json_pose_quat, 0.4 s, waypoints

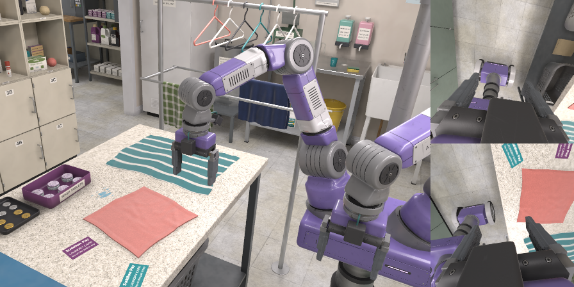R 319 -454 251, 0 0 -100, 0 -100 0, 94. L 428 -37 231, 0 0 -100, 0 -100 0, 94. Camera 1076 -39 756, -82 -39 -43, -45 89 5
{"right": {"position": [0.319, -0.454, 0.251], "rotation": [0.000, 1.000, 0.000, 0.000], "gripper": 0.094}, "left": {"position": [0.428, -0.037, 0.231], "rotation": [0.000, 1.000, 0.000, 0.000], "gripper": 0.094}}

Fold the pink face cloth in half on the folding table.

{"right": {"position": [0.310, -0.469, 0.240], "rotation": [0.000, 1.000, -0.005, 0.000], "gripper": 0.083}}
